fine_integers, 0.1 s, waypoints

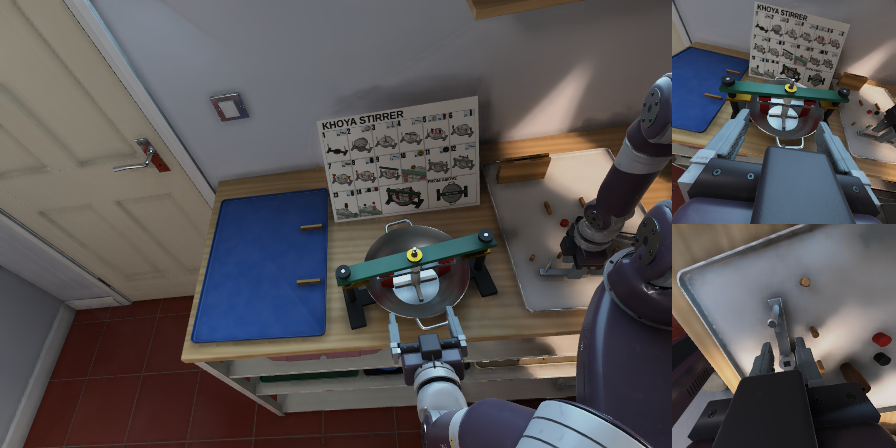R 66 -405 35, 0 0 -100, 18 -98 0, 33. L 380 -131 228, 29 -87 -40, -95 -32 0, 94. Base. Camera 339 147 937, 29 -52 -80, -95 -26 -18
6562,-40486,3510,31268,2851,3,3251,38045,-13085,22845,17828,-12843,11740,9400,0,0,0

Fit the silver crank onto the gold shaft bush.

6508,-40293,2510,31264,2940,6,3265,38083,-13085,22829,17856,-12876,11716,9400,-82,-25,-1
